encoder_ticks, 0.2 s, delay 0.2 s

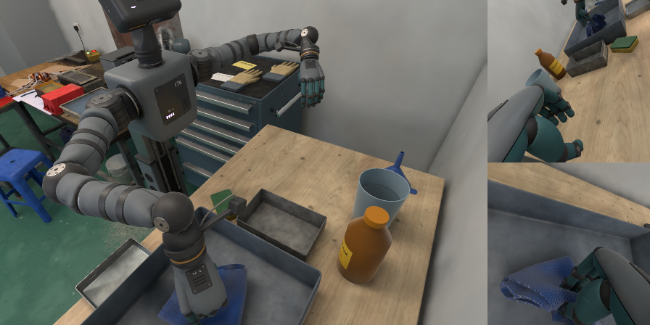R joints 91 53 -83 69 -105 83 -135, 532 -349 94, -27 16 -95, 82 -47 -31, 10, tips 8 23 125, 21 47 124, 2 50 126, -13 48 121, -28 88 110. L joints 76 84 -61 94 126 -72 -51, 419 300 172, 10 -18 -98, -50 84 -21, 36, tips 15 -21 124, 21 -73 126, 4 -72 126, -13 -73 121, -28 -75 109. Torso joints 739. Camera 741 -482 628, -46 60 -65, 82 57 -6
3078,2657,1104,2828,848,2996,511,10,8,23,125,21,47,124,2,50,126,-13,48,121,-28,88,110,2916,2999,1349,3115,3487,1225,1473,36,15,-21,124,21,-73,126,4,-72,126,-13,-73,121,-28,-75,109,739

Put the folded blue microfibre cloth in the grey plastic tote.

3046,2683,1103,2890,881,3016,550,0,19,66,108,18,29,115,5,37,120,-12,44,120,-28,89,110,2916,2999,1349,3115,3487,1226,1473,37,15,-20,124,21,-73,126,4,-72,126,-13,-72,122,-28,-74,109,739
